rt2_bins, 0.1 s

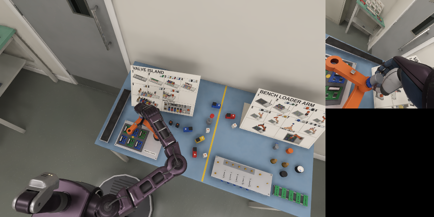R 551 -98 1014, 6 0 -100, 51 86 3, 20, tips 12 21 104, 20 54 105, 4 53 105, -8 36 47, -18 35 43. Base. Camera 170 -375 2076, 38 14 -91, 28 -96 -3

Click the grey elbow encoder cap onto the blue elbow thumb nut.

0 128 128 125 128 128 128 240 128 128 128 128 128 128 128 128 128 128 128 128 128 128 128 128 128 128
